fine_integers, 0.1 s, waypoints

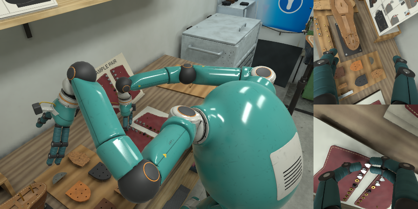R 430 255 857, 0 0 -100, 77 -64 0, 16, tips 0 -17 129, 12 16 130, -12 16 131. L 244 625 1129, 20 54 -82, 98 -7 19, 126, tips 0 75 145, 12 -74 147, -12 -74 147. Base. Camera -338 676 1611, 64 -50 -58, -62 -79 0
43020,25469,85729,-28432,-13292,-14,1639,0,-1744,12926,1152,1611,13012,-1151,1599,13066,24389,62528,112935,-19737,-19478,-7882,12610,0,7513,14545,1152,-7407,14654,-1151,-7407,14654,0,0,0

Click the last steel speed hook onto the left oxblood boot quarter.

42491,26319,85332,-28471,-13191,-16,1637,0,-1799,12930,1152,1568,12979,-1151,1625,13070,24379,62539,112932,-19756,-19475,-7895,12610,0,7513,14545,1151,-7407,14654,-1151,-7407,14654,-5,13,2
